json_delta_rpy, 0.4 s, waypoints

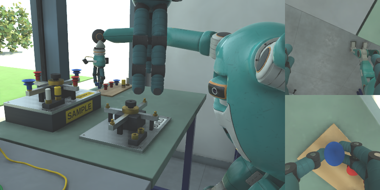R 644 -376 872, 0 1 -100, 50 -87 -1, 16, tips 0 -16 143, 12 17 145, -12 17 145. L 392 465 1088, 0 0 -100, 0 -100 0, 126, tips 0 75 145, 12 -74 147, -12 -74 147. Base. Camera 390 826 1150, 3 -96 -26, -100 -4 3

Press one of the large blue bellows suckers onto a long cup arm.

{"right": {"position": {"x": 0.0, "y": 0.0, "z": 13.0}, "grip": 0.00, "thumb": {"thumb_x": 0.0, "thumb_y": 25.6, "thumb_z": -12.7}, "index": {"index_x": 0.0, "index_y": -23.0, "index_z": -10.2}, "middle": {"middle_x": 0.0, "middle_y": -21.0, "middle_z": -9.3}}, "left": {"position": {"x": 0.0, "y": 0.1, "z": 0.0}}}
